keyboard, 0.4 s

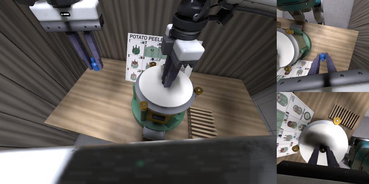R 107 270 235, 0 100 0, 8 0 -100, 27. L -154 220 266, 0 100 0, -100 0 -7, 23. Base. Head -3 56. Camera 524, 0 83 56, 100 0 0

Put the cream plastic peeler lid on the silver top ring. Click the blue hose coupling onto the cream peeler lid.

R> f3 x27 L> x23
